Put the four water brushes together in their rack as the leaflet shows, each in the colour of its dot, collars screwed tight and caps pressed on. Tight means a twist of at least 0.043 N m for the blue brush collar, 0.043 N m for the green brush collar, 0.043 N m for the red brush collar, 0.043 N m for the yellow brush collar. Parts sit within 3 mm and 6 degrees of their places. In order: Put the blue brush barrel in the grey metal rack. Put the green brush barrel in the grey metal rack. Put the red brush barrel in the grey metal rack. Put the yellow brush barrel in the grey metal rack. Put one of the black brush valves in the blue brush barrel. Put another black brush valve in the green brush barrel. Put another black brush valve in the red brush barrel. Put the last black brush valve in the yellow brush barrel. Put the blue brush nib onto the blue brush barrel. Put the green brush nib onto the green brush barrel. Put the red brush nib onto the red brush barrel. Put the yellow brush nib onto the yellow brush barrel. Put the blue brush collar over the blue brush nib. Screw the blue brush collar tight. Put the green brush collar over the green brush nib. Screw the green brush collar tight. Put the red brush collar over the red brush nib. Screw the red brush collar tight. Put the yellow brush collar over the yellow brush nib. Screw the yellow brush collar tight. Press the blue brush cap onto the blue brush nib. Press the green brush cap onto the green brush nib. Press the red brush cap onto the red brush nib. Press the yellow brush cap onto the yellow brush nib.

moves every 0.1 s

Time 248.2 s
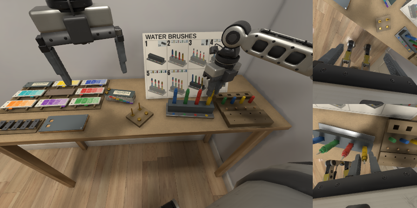C545 R555584348500600500588500547022e607537299 L465541314500600500591500541110e411506269

R500500500500444499500e501496500
R500500500500444500500
R500500500500444500500
R500501500500444500500
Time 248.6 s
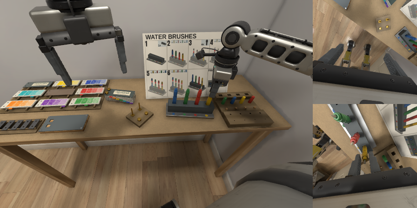C545 R555584348500600500524500597022e607537299 L465541314500600500591500541110e411506270

R500500500500444500500
R500499500500444500500
R500500500500444500500
R500500500500443500500
